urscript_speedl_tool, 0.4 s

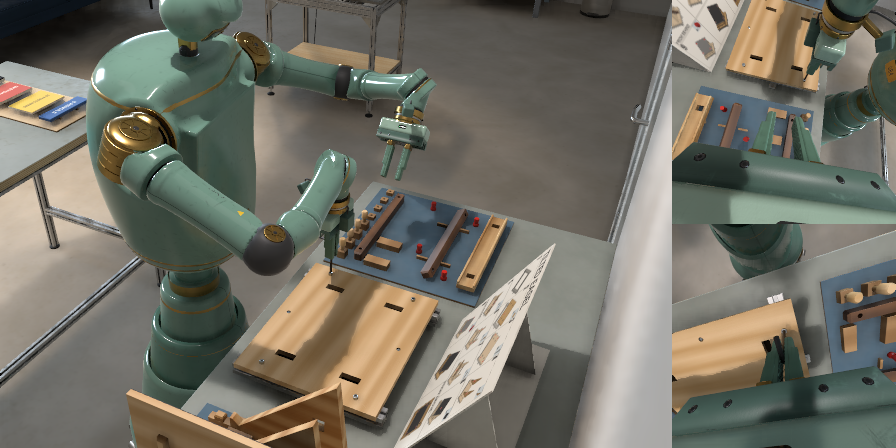R 12 936 1258, -2 100 1, 47 0 88, 4. L 148 817 1404, -27 77 -58, -91 0 42, 24. Base. Camera 1037, 1 56 83, 100 -2 0

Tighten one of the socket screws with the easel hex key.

speedl(in_tool([0.001, 0.000, 0.001, 0.00, -0.01, 0.52]), a=5) # right
rq_move(255) # right
speedl(in_tool([0.000, 0.000, 0.000, 0.00, 0.00, 0.00]), a=5) # left
rq_move(200) # left
set_base([0.000, 0.000, 0.000])
